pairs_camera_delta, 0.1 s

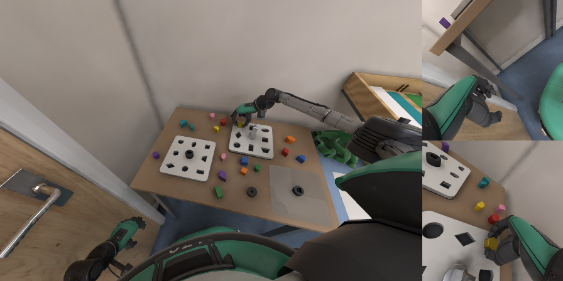R 151 -86 730, -1 62 78, -88 -38 29, 27, tips 15 27 124, 24 66 125, 6 72 126, -10 43 56, -22 42 51. L -303 392 585, -3 63 78, -21 76 -62, 40, tips 15 -19 125, 21 -74 125, 4 -74 125, -12 -75 122, -27 -77 109. Base. Camera 1352, 2 -63 -78

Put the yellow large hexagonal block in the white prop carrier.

R: position x=-2 y=-12 z=-14 rotation rx=+0.0 ry=+0.5 rz=+0.6 grip=+21 thumb thumb_x=+0 thumb_y=-12 thumb_z=+0 index index_x=+0 index_y=+11 index_z=+1 middle middle_x=+0 middle_y=+9 middle_z=+0 ring ring_x=+0 ring_y=-2 ring_z=+4 little little_x=+0 little_y=-1 little_z=+3 | L: position x=+0 y=+0 z=+0 thumb thumb_x=+1 thumb_y=+0 thumb_z=-1 index index_x=+0 index_y=+0 index_z=+0 middle middle_x=+0 middle_y=-1 middle_z=+0 ring ring_x=+0 ring_y=+0 ring_z=+0 little little_x=+0 little_y=+0 little_z=+0
